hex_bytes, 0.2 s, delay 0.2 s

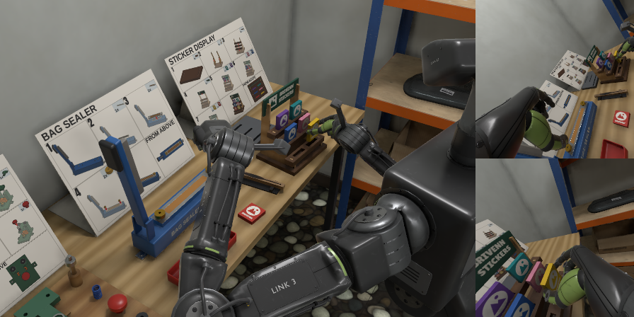R 240 842 1283, -66 52 54, 62 -1 78, 29, tips 15 16 124, 16 76 125, 6 45 63, -10 43 56, -22 42 51. L -45 647 869, -17 91 37, 16 39 -91, 41, tips 15 -8 124, 14 -85 125, 6 -43 74, -10 -41 66, -21 -39 60. Base. Camera 946, 0 60 80, 100 0 0

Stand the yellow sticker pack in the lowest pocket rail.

7AA7F68307F1815832D9B800800800800800800800800800800800800800800800800800800800800800924800800800800800800800800800800800800800800800800800800
